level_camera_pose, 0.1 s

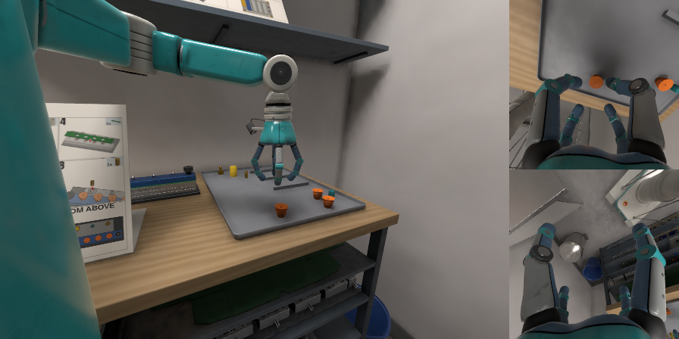R 400 74 7, 0 100 0, -64 0 77, 126, tips 0 -73 123, 72 0 123, 0 72 123, -72 0 123. L 51 132 434, 1 100 0, 2 0 100, 50, tips 0 31 123, 31 0 123, 0 -32 123, -32 0 123. Base. Head 50 15. Camera 1118, 0 26 97, 100 0 0
R600519252500600500436500577126t500500500i500500500m500500500r500500500 L513533358501600500502500600050t500500500i500500500m500500500r500500500 B500500500 E500500

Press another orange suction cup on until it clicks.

L516540357501600500510500599050
